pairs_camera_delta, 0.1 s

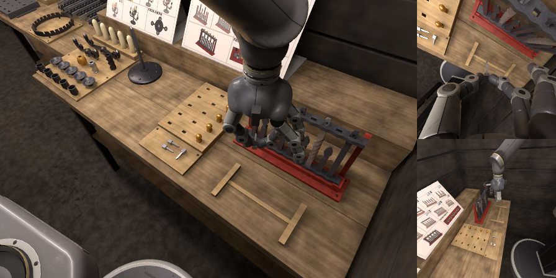R 101 3 562, 8 62 78, 97 12 -20, 7, tips 0 -16 175, 30 94 176, 0 15 177, -30 94 176. Base. Camera 668, -6 -61 -79

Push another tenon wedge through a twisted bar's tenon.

position x=+1 y=-23 z=+3 rotation rx=+1.1 ry=+10.8 rz=+13.8 grip=-7 thumb thumb_x=+0 thumb_y=+5 thumb_z=-2 index index_x=+0 index_y=+0 index_z=+0 middle middle_x=+0 middle_y=-9 middle_z=-4 ring ring_x=+0 ring_y=+0 ring_z=+0 | base forward=+0 left=+0 turn_left=+0.0
